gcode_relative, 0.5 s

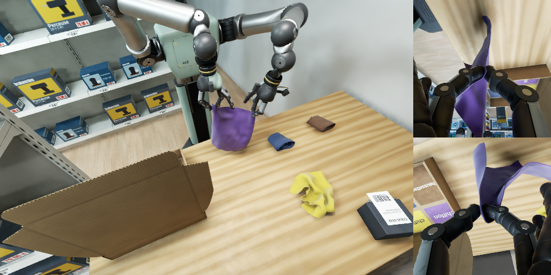R 518 -54 326, 6 -2 -100, 21 98 0, 0, tips 0 -10 143, 23 78 145, 0 5 145, -23 77 145. L 568 112 265, -11 -34 -94, 95 -30 0, 0, tips 0 9 146, 23 -89 140, 0 -4 148, -23 -78 145. Base. Camera 1082 -229 805, -65 15 -74, 35 93 -12

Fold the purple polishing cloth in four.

T1 G91 G1 X-19.8 Y10.4 Z-5.7 A0.0 B0.4 C2.3 S0.0
T2 G91 G1 X23.7 Y-1.5 Z22.5 A9.9 B-3.1 C-13.5 S0.0
